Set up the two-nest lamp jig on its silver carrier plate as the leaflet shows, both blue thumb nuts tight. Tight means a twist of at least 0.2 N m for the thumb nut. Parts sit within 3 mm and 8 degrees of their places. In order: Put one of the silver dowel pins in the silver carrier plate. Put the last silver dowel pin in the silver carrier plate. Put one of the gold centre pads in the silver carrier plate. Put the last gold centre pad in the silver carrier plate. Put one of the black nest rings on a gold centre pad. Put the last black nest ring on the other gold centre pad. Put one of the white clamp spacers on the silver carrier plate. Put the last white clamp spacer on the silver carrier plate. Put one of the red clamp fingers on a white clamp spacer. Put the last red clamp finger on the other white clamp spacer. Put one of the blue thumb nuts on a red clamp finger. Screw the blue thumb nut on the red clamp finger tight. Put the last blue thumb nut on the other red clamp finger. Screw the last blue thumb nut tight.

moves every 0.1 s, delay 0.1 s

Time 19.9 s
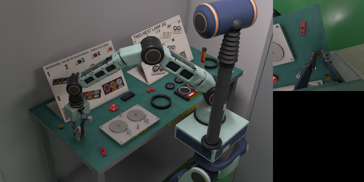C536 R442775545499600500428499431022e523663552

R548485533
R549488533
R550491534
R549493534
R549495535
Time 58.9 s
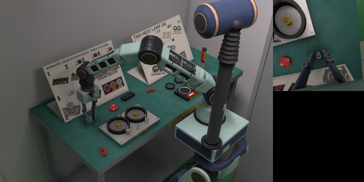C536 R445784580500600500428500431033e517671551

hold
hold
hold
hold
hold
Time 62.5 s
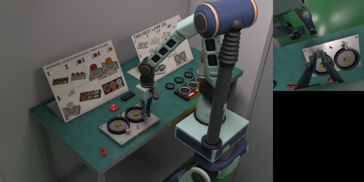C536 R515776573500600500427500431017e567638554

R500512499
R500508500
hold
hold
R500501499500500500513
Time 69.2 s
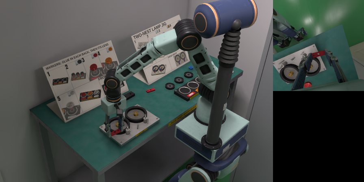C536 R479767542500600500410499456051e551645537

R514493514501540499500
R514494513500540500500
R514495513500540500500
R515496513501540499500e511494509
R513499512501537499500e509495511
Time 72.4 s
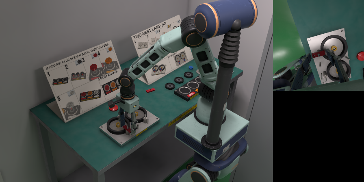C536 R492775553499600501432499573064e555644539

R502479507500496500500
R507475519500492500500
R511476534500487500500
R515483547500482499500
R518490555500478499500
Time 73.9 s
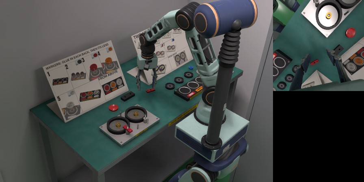C536 R519769631500600499404500473067e552644572

R514526543501482500500
R510527531502487500500
R505523517502493500500
R501515506501497500500
R500507501
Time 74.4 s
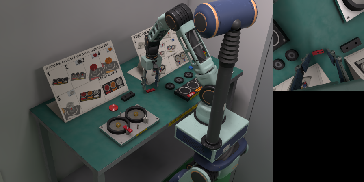C536 R524782646500600500411500454067e545651585

hold
hold
hold
hold
R501505500
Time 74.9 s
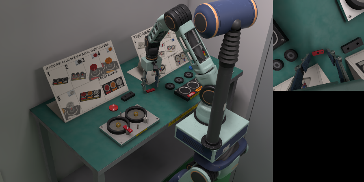C536 R524782646500600500411500454067e545652585

R501509501e495504503
R501511501e494505504
R500509500500500501500e496504504
R500505500
hold
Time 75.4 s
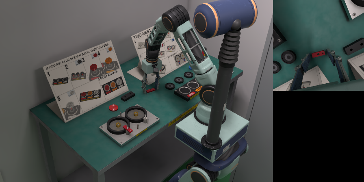C536 R524787646500600500412500453067e543653587

R500500500
R500500500500500500472
hold
hold
hold
hold
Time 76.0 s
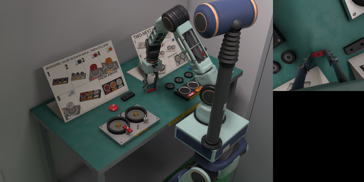C536 R524787646500600500412500453051e543653587

hold
hold
hold
R500489498500498500500
R499478492500494500500
R498470478500484500500
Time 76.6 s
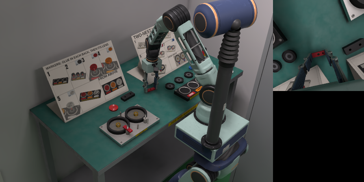C536 R524782645499600500414500450051e546651584

R496468463500473500500
R494470451500465499500
R493475445500460499500
R492480443499458499500
R493483442499457499500
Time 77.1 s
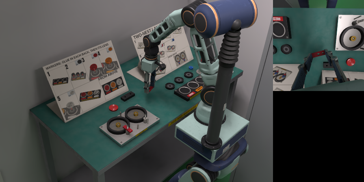C536 R520767618499600501463501407051e565639568

R493486442499457500500
R493488442499457500500
R493492442499458499500
R492496443499459499500
R493504449499463500500
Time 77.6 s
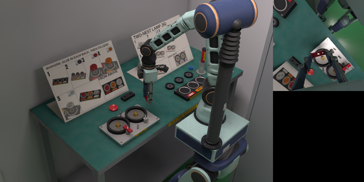C536 R516761587500600501542501409051e579636560

R495512458499469500500
R497516474499481500500
R498516488499491500500
R499509496
hold
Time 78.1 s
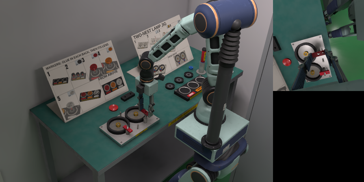C536 R514768574500600500569500427051e575636559

R500500500
hold
hold
R499503500
R499507500
R499510500
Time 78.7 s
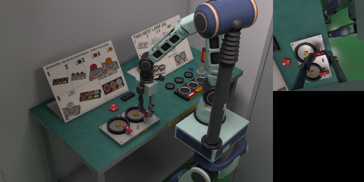C536 R514769574500600500569500427051e574636559

R500510501
R500509500
R500508500
R500507500
R500507500
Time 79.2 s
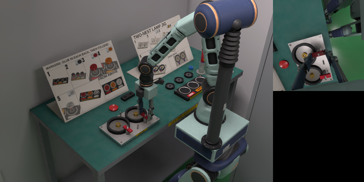C536 R514774574500600500569500427051e569637559

hold
R500501500
hold
hold
R500501500500500500513
hold
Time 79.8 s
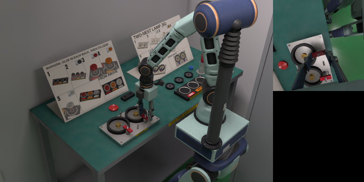C536 R514775574500600500569500427054e568637560

hold
hold
R500495501
R501485503500501500500
R507477512500505500500
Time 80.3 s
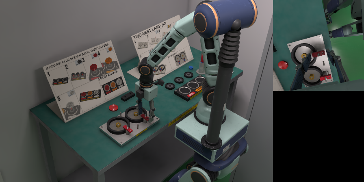C536 R514772574500600500568500427064e571637559

R515475526500510500497
R522478539500515499496
R527484549500518499500
R530490555500521500500
R532495556500522500500
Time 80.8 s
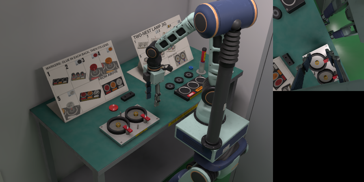C536 R526762596499600499544500410060e584635560

R532497556500522499496
R532499556501522499500
R532501557501522499500
R532502557501522499500
R532503557501522499496e475506521
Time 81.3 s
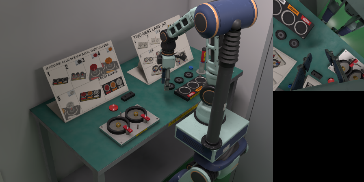C536 R545761627499600499504499400056e578636567

R532504557501522499500
R531504557501521499500
R532505558501522499500
R532506558501522500496
R532507557501522500500
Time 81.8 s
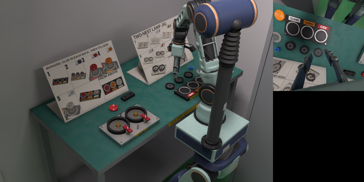C536 R562763658499600499463498407048e565643586

R532508557501522500500
R532510557501522499500
R531513555501521499496e494531546
R531515554502521500500e498535546
R529519552502520500500
